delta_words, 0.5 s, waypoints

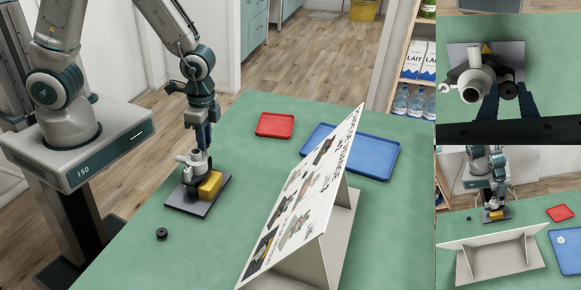R -58 538 759, 0 100 0, 38 0 93, 26. Camera 674, -3 59 81, 100 4 0

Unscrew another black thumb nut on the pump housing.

R down 1 ccw 64 close 26
